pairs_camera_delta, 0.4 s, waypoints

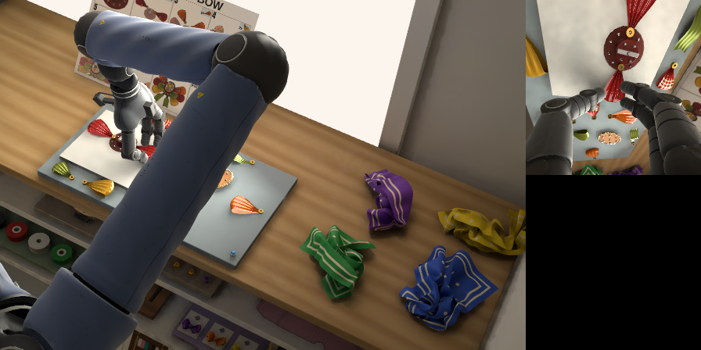R -258 -61 1893, 12 62 78, 35 -76 55, 24, tips 0 -25 176, 15 20 177, -15 23 178. Camera 1416, 8 -68 -73

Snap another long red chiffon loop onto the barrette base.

position x=-1 y=+4 z=+2 rotation rx=+1.8 ry=+0.4 rz=-0.1 grip=-15 thumb thumb_x=+0 thumb_y=+9 thumb_z=-3 index index_x=+0 index_y=-8 index_z=-2 middle middle_x=+0 middle_y=-7 middle_z=-2
